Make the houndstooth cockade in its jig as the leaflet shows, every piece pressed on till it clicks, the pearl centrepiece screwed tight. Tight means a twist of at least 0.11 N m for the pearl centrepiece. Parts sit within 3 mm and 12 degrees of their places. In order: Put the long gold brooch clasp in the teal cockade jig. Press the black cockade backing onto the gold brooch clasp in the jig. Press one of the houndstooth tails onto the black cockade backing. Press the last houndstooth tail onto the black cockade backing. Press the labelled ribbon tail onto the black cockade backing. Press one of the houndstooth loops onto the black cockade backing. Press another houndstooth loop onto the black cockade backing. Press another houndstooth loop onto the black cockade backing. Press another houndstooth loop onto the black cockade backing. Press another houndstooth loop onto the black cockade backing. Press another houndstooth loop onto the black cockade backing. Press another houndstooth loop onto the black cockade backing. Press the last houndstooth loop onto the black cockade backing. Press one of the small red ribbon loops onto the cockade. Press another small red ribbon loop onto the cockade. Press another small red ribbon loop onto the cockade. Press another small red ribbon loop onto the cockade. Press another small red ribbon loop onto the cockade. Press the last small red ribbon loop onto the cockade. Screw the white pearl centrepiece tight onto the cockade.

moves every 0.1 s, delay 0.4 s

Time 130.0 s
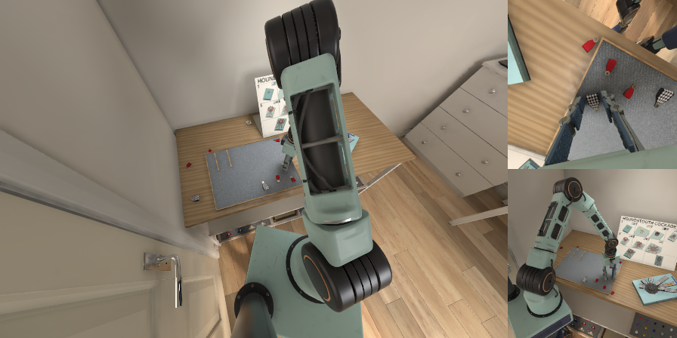C559 R541675362502600502450502414039e517531320

hold
hold
hold
hold
R500499500
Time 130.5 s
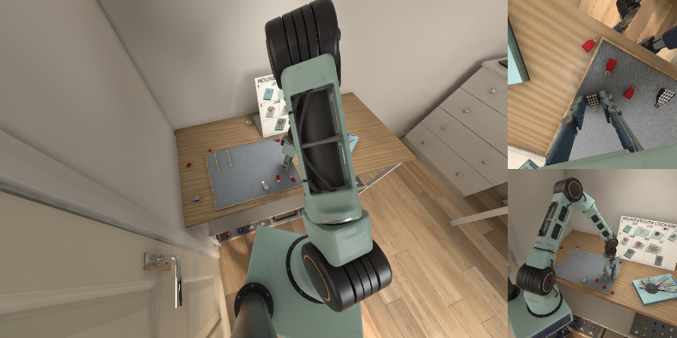C559 R541675362502600502450502414028e517532320

R500496501
R500491501
R500487500
R499485499
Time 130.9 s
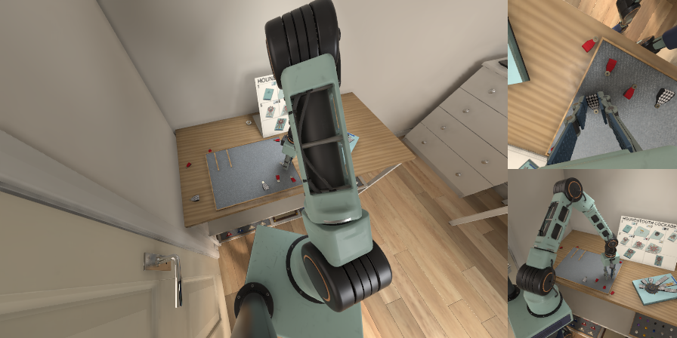C559 R541675362502600502450502414025e517532320

R499490499
hold
hold
R502497500
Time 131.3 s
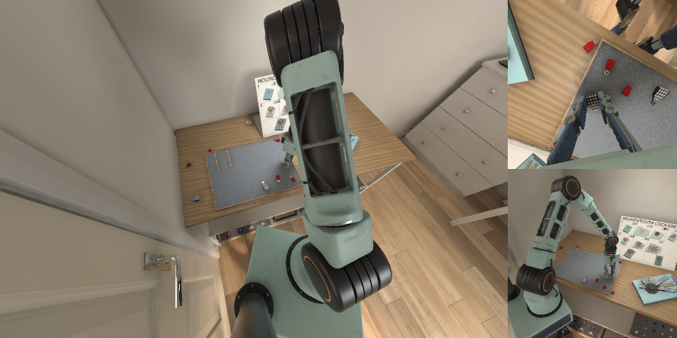C559 R541671362502600502450502414025e517529318

R505493500500501500500
R515486502500503500500
R528480504499505499500
R543483507499508499500
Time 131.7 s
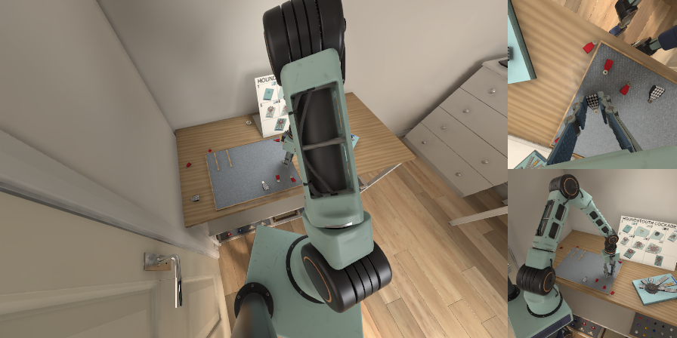C559 R541669362502600502450502414025e516528317

R556490508499511499500
R563496509499513499500
R566498509500513498500
R566499508500513498500
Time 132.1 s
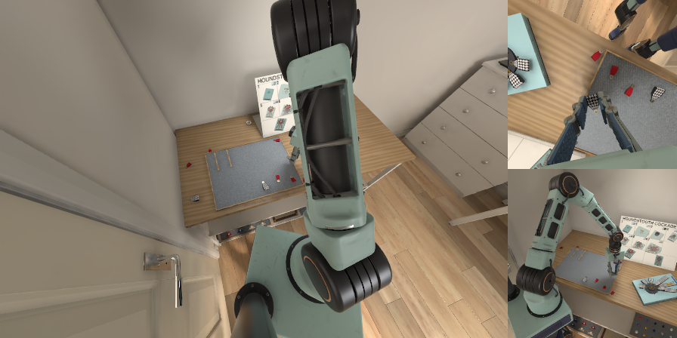C559 R547663363502600501446502416025e518525315

R566500508500513498500
R563502507500512498500
R559504506500511498500
R544510504500508498500
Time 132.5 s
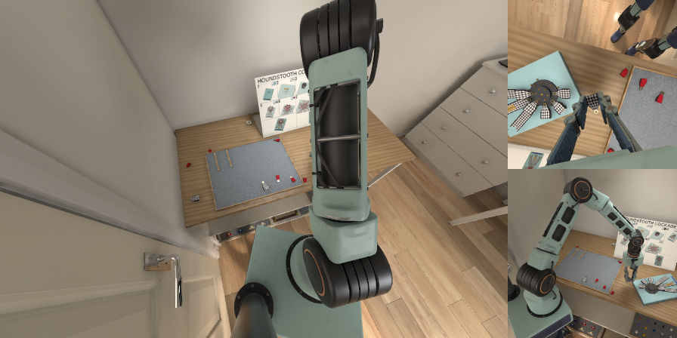C559 R578660367504600499430502429025e530530321

R530516503500505498500
R515517502501503498500
R506514501
R501508501
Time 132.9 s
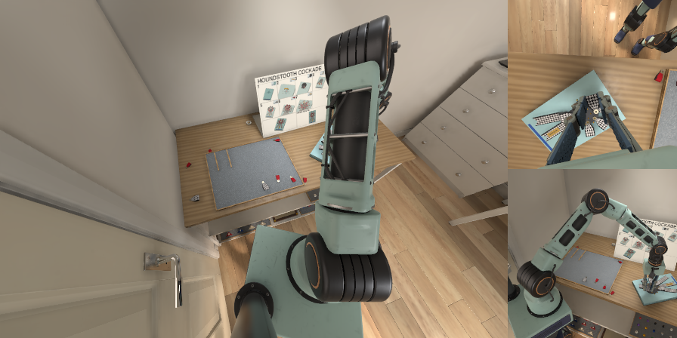C559 R604661370506600497418503442025e544539329

R499503501500500500500
hold
hold
hold
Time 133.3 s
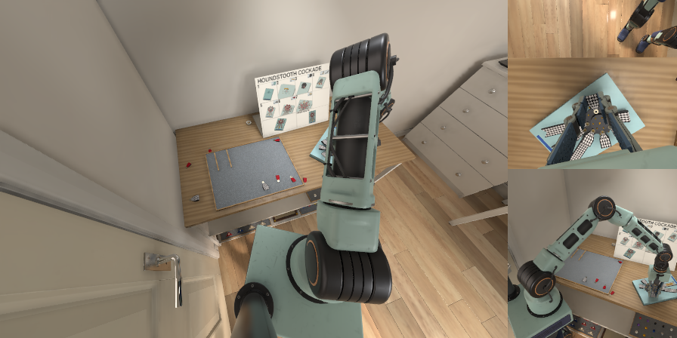C559 R610668370507600497416504446025e550546332

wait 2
R499501501
R499503501
R499506501
R500506500
R500505500
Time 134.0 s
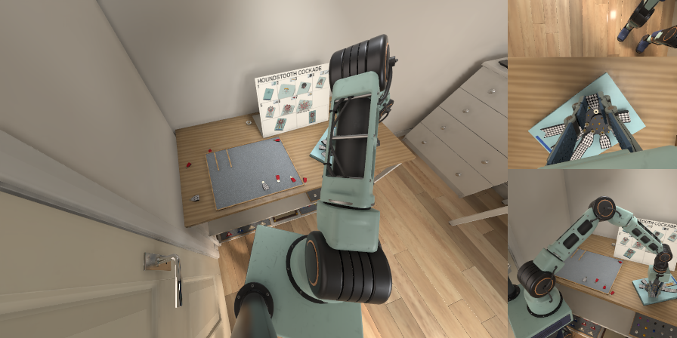C559 R610668371507600497416504446025e550546332

hold
R500503501
hold
R500500501
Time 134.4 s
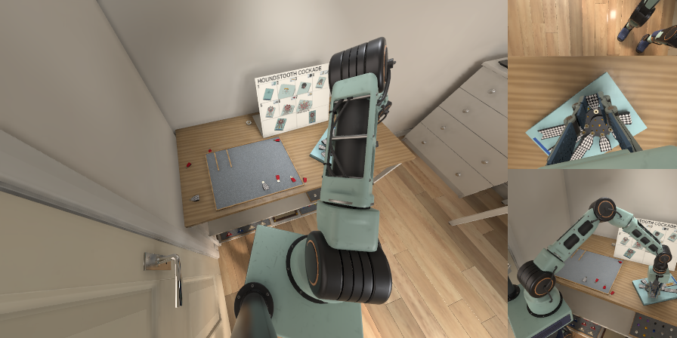C559 R610670371507600497416504446025e551547333

R500497501
R500496501
hold
hold
hold
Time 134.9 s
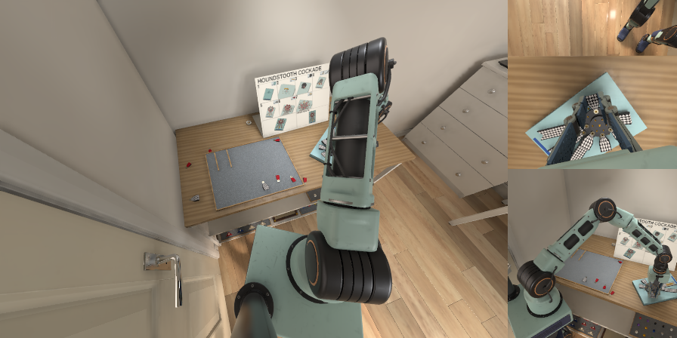C559 R610670371507600497416504446025e551547333

R500500500500500501500
R500501500
R500502500
R500501500500500501515
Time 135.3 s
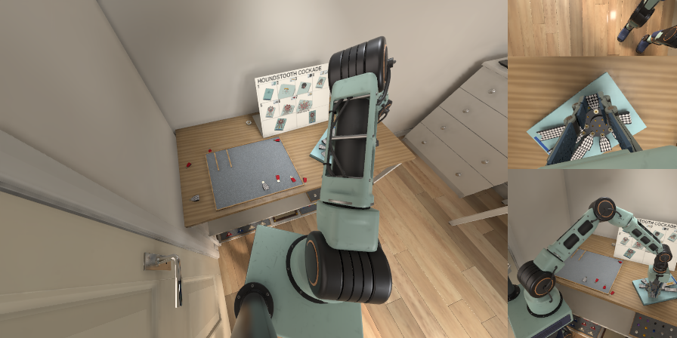C559 R610669371507600497416504446025e550547333

R500500500500500501507
hold
hold
hold
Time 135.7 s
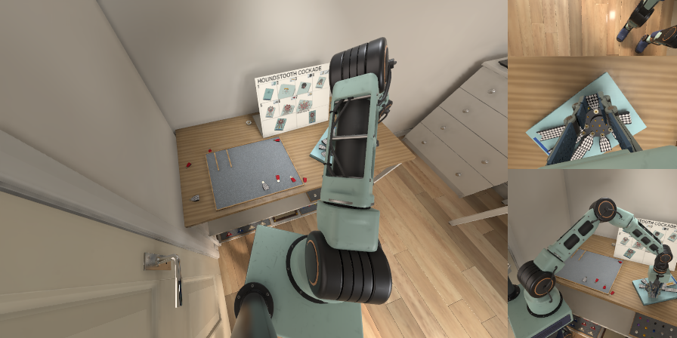C559 R610670371506600496416503446025e551547333

hold
hold
hold
R500497500
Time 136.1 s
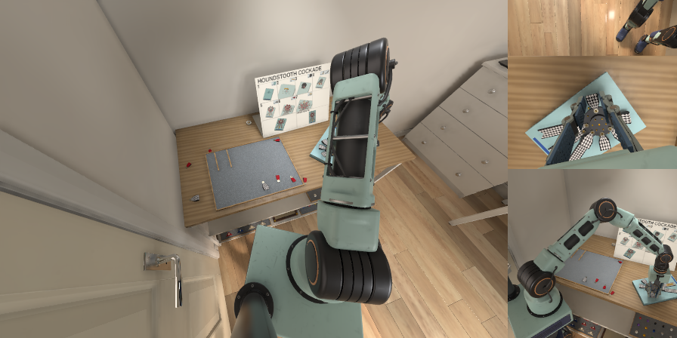C559 R610670371505600496416503446032e551548333

R500493500
R498485500500500500505
R494479498500500500508
R484482494500501500500
R472487490
R457493483499502500500
